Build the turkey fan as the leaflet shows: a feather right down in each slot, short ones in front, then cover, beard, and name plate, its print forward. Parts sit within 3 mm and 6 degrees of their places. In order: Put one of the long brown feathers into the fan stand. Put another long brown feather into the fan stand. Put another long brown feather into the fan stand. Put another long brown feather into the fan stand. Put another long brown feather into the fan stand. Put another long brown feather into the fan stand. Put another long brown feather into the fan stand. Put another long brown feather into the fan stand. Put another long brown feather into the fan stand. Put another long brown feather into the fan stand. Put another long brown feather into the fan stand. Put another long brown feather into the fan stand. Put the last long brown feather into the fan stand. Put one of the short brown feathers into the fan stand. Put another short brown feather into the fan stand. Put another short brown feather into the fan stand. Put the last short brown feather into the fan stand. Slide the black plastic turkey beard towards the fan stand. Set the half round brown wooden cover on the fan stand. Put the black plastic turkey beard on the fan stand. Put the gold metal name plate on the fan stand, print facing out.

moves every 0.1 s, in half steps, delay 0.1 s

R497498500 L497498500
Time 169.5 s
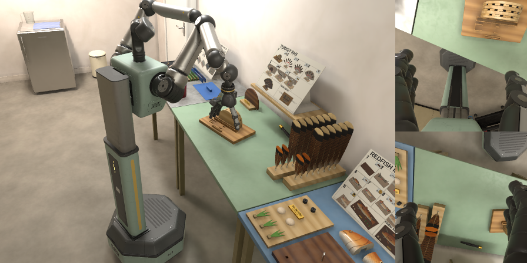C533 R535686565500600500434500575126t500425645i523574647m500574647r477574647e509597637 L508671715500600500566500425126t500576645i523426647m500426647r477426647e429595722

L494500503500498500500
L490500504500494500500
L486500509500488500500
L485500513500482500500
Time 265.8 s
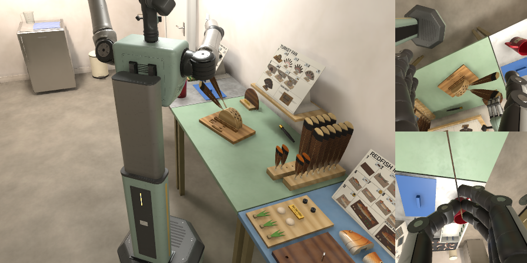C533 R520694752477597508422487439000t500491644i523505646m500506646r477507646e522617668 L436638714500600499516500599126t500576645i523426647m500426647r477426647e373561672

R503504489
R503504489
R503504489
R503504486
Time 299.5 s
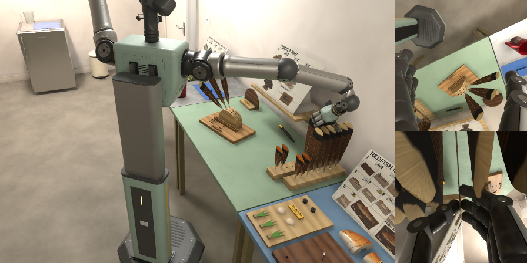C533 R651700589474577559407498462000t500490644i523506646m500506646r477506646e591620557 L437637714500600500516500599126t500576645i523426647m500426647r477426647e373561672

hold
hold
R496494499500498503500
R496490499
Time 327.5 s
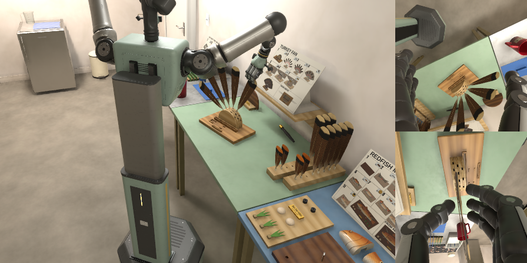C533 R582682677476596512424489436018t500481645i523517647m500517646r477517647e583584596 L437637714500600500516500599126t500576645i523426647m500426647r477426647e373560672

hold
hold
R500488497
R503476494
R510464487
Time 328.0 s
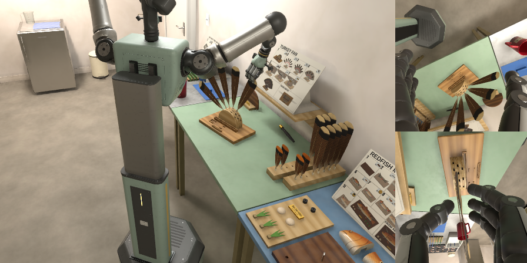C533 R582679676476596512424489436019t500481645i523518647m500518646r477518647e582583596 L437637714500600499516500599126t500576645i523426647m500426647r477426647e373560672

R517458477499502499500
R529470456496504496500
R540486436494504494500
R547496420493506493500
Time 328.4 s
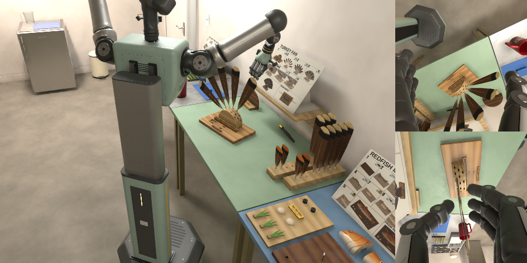C533 R589674668479597510422489438019t500481645i523518647m500518646r477518647e582581589 L437638714500600499516501599126t500576645i523426647m500426647r477426647e373560672

R552498414490508493500
R554500413490508493500
R557500413491508492500t500501500i500499500r500499500
R554500413491506492500
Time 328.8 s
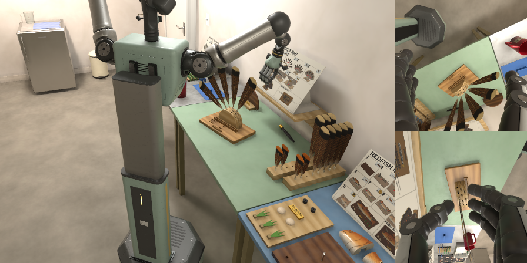C533 R602674649484599505418490443019t500481645i523518647m500518646r477518647e582581578 L437637714500600499516500599126t500576645i523426647m500426647r477426647e373560672

R551500413491506492500
R552500412491508492500
R551500413491508492500m500499500
R552502412489508492500
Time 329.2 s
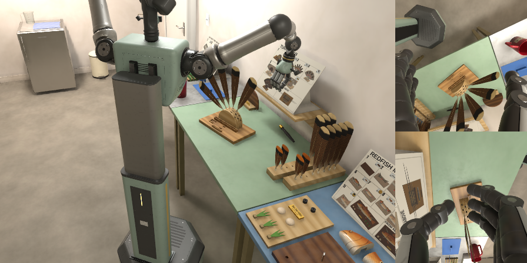C533 R614675630489599500415491448018t500481645i523517647m500517646r477517647e581581569 L437637714500600499516500599126t500576645i523426647m500426647r477426647e373560672

R551502413489508492500i500499500r500499500
R551504413491508492500
R548504416491506492500t500501500m500499500
R551506413491506492500
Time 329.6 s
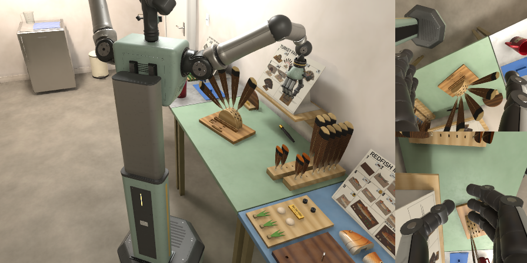C533 R626676611495600494412493454017t500482645i523516647m500517646r477516647e579580564 L437637714500600499516500599126t500576645i523426647m500426647r477426647e373560672

R551508416491508492500i500499500r500499500
R551510416491508492500
R552510414491508492500t500501500m500499500
R552510414491506492500
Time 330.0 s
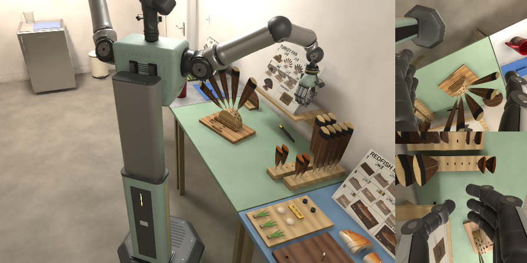C533 R638678593499599488409495460015t500482645i523516647m500516646r477516647e579581561 L437637714500600500516500599126t500576645i523426647m500426647r477426647e373560672

R551510416491506492500
R548518421493506493500
R541528432494504494500
R533534446
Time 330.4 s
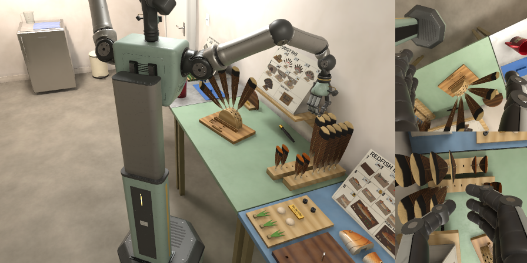C533 R649683576503599483407497463014t500483645i523515647m500515646r477516647e581584561 L437637714500600500516500599126t500576645i523426647m500426647r477426647e373560673

R525534460499502499500
R515526473
R508518483
R501508490
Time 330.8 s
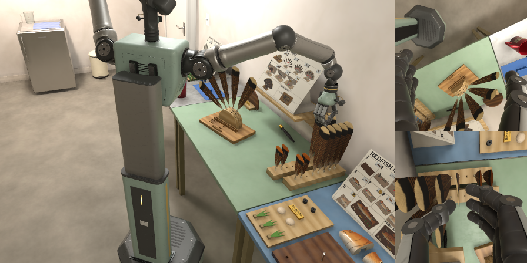C533 R654689570503598483407497464014t500483645i523515647m500515646r477516647e583589561 L437637714500600500516500599126t500576645i523426647m500426647r477426647e373560673

hold
hold
hold
R499502499500500497500
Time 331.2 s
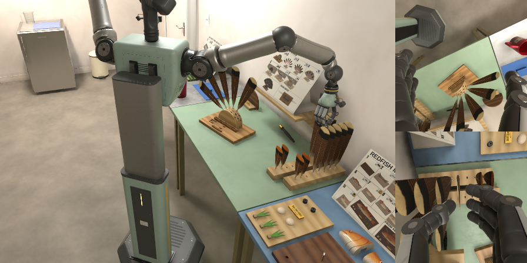C533 R654690570503598483407497464014t500483645i523515647m500515646r477516647e584590561 L437637714500600500516500599126t500576645i523426647m500426647r477426647e373560672

R500508500
R499516499
R497520500
R497524500
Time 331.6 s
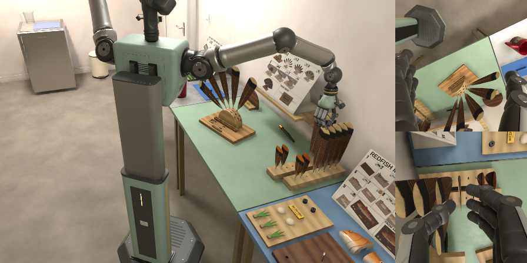C533 R654693570504598483407498464014t500483645i523515647m500515646r477516647e584591560 L437637714500600500516500599126t500576645i523426647m500426647r477426647e373560672

R496522499
R497516497
R496510499
R496506499
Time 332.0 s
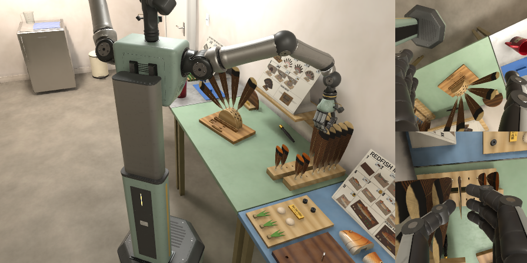C533 R654697570504598483407498464014t500483645i523515647m500515646r477516647e585594560 L437637714500600500516500599126t500576645i523426647m500426647r477426647e373560672

hold
hold
Rt500501500i500498500m500499500r500498500
Rt500505500i500495500m500496500r500495500
Ri500495500
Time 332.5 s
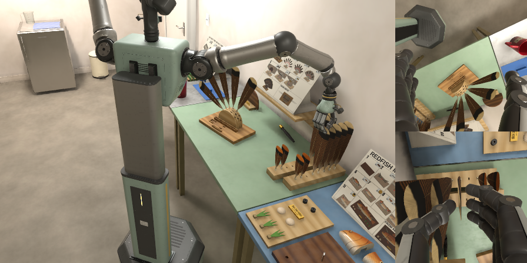C533 R654698570504598483407498464012t500484645i523514647m500514646r477514647e586594560 L437637714500600500516500599126t500576645i523426647m500426647r477426647e373560672

Rt500505500i500495500m500496500r500495500
Rt500505500i500495500m500496500r500495500
Rt500505500i500495500m500496500r500495500
Rt500505500i500495500m500496500r500495500
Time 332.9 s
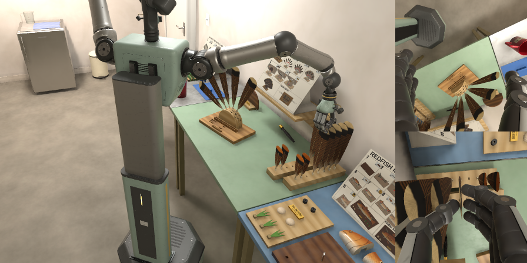C533 R654698570504598483407498464002t500490645i523508647m500509646r477508647e586594560 L437637714500600500516500599126t500576645i523426647m500426647r477426647e373560672

Rt500500501m500495500r500496500
Rt500501499i500499499m500501500r500499499
Rt500505497i500498498m500500499r500498498
Rt500509496i500496498m500499499r500497498
Rt500509496i500495498m500497498r500495498
hold
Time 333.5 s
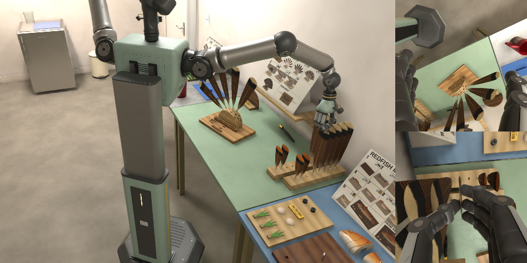C533 R654698570504598483407498464000t500491645i523507647m500508646r477507647e586594560 L437637714500600500516500599126t500576645i523426647m500426647r477426647e373560672

R496496499
R496492499499500501500m500497499
R497488497499500504500
R497484497497502506500
R499480499496502507500
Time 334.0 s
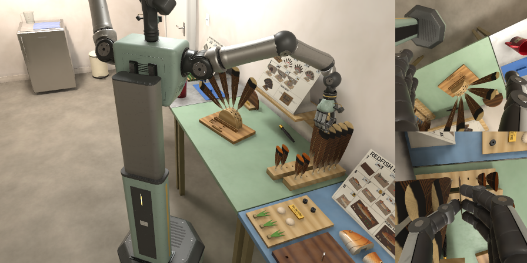C533 R654696570502598482407496464000t500491645i523507647m500507646r477507647e586594563 L437637714500600500516500599126t500576645i523426647m500426647r477426647e373560672

R499474499497502509500
R497470500497502509500
R492462503
R487460510
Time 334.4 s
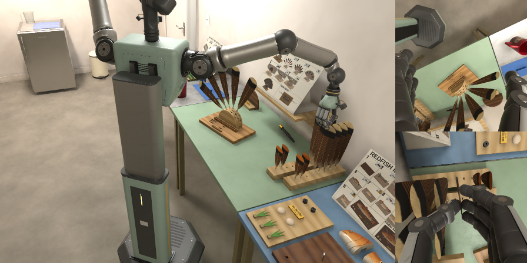C533 R655691570496598479407489466000t500491644i523507647m500507646r477507647e587593568 L437638714500600500516500599126t500576645i523426647m500426647r477426647e373560672

R473468524
R461482540
R451490556
R446492564
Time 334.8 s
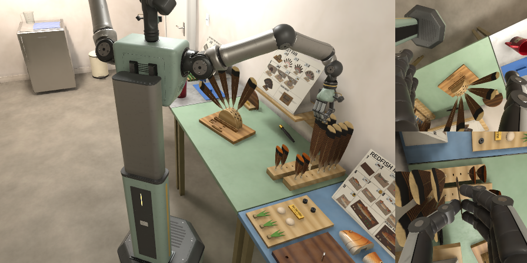C533 R650686576496598480407489466000t500491644i523507647m500507646r477507647e585589567 L437637714500600500516500599126t500576645i523426647m500426647r477426647e373560672

R444490569e490476513
R440488570
R439488572
R439488572503500503500
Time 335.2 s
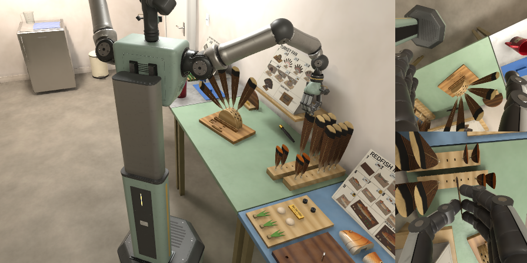C533 R637684593497598479407490466000t500491644i523507647m500507646r477507647e582583569 L437638714500600499516501599126t500576645i523426647m500426647r477426647e373560672

R442490572506498506500
R445492574510496507500
R447492574514492508500
R450494574520488511500
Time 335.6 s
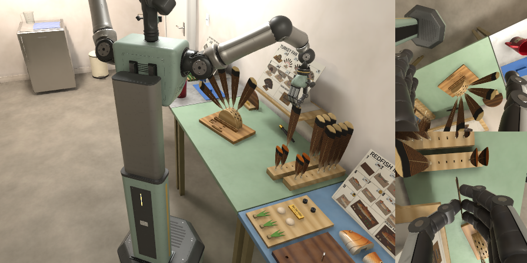C533 R626683607494598483407488464000t500491644i523507647m500507646r477507647e582582570 L437637714500600500516500599126t500576645i523426647m500426647r477426647e373560672

R457496567523488514500
R463498561524486515500
R467498557527486515500
R470498554527486515500
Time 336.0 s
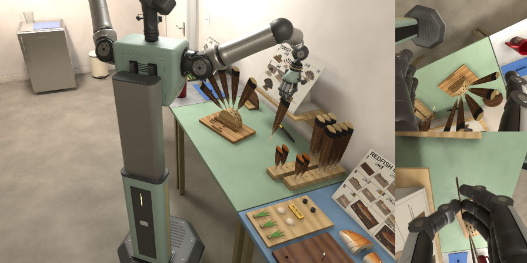C533 R617682623486599497413486454000t500491644i523507647m500507646r477507647e583585569 L437637714500600500516500599126t500576645i523426647m500426647r477426647e373560672

R470498554526486514500
R470498554526486514500
R470498551524488515500
R474502547523488514500
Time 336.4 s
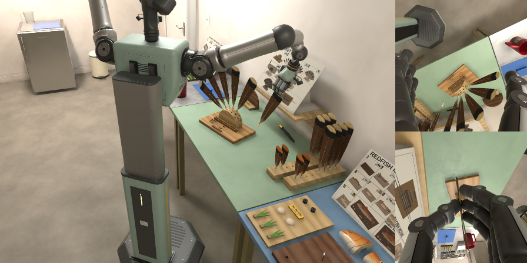C533 R611682635475596514420487442000t500491644i523507647m500507646r477507647e585590566 L437637714500600500516500599126t500576645i523426647m500426647r477426647e373560672

R477512539521492512500
R479522530519494512500
R483528520517496511500
R486532512516500510500
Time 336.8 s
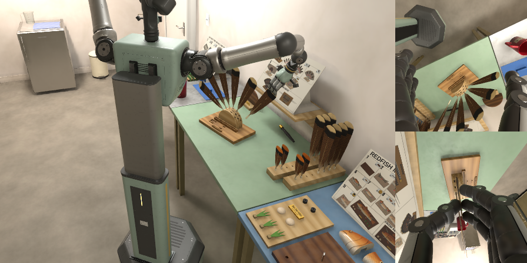C533 R606685645464590526425489435000t500491644i523507647m500507646r477507647e588598566 L437638714500600499516500599126t500576645i523426647m500426647r477426647e373560672

R487530507511500508500
R489526506510500507500
R492520506509500506500
R492512503506500503500
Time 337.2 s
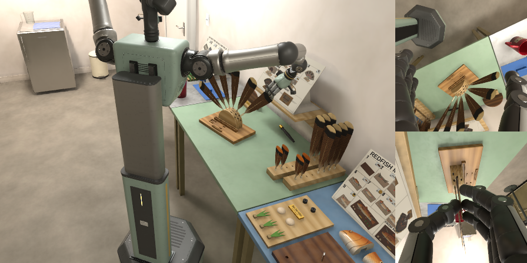C533 R604692648458584534426490433000t500491644i523507647m500507646r477507647e590606563 L437637714500600500516500599126t500576645i523426647m500426647r477426647e373560672

R493504499
hold
hold
hold
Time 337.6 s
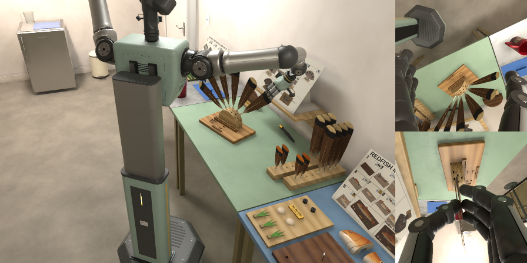C533 R604694649457583536427490433000t500491644i523507647m500507646r477507647e591609563 L437637714500600499516500599126t500576645i523426647m500426647r477426647e373560672

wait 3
R496498496500502500500
R494500494
R494500494503502500500
R496502496503504500500
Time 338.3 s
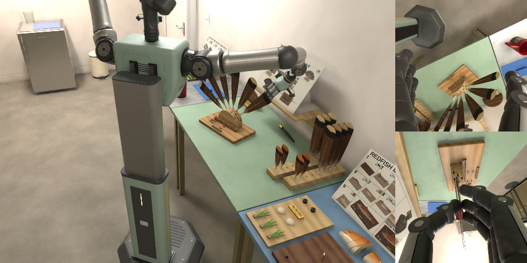C533 R603694648457583536426490434000t500491644i523507647m500507646r477507647e590609562 L437637714500600500516500599126t500576645i523426647m500426647r477426647e373560672

hold
R494498497
hold
hold
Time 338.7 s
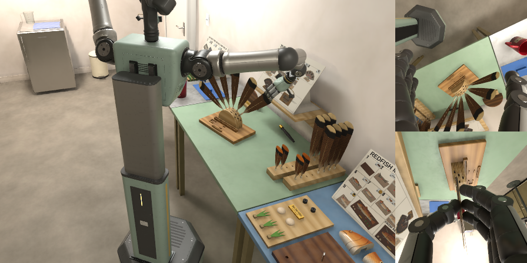C533 R603695648457582538425491435000t500491644i523507647m500507646r477507647e590610561 L437637714500600500516500599126t500576645i523426647m500426647r477426647e373560672

hold
R497498497
R497500500
R494504500
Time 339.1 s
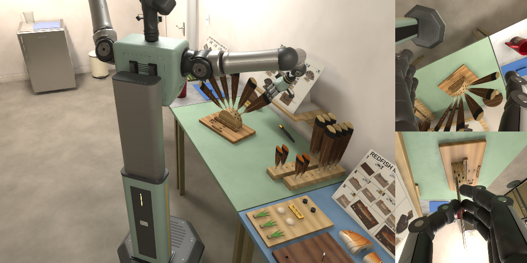C533 R603695649457582538425491435000t500491644i523507647m500507646r477507647e590610561 L437637714500600500516500599126t500576645i523426647m500426647r477426647e373560672

R492506500
R493504502
R493502502
R490502502
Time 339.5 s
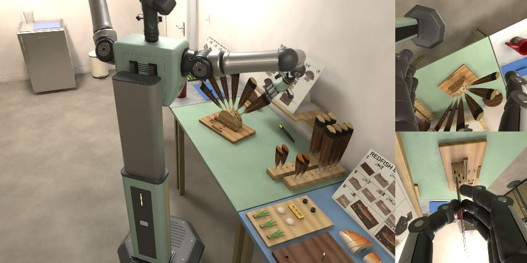C533 R603696650457582538425491435000t500491644i523507647m500507646r477507647e591611561 L437637714500600500516500599126t500576645i523426647m500426647r477426647e373560672

R490504502
R493504502
R493504502
R492504500
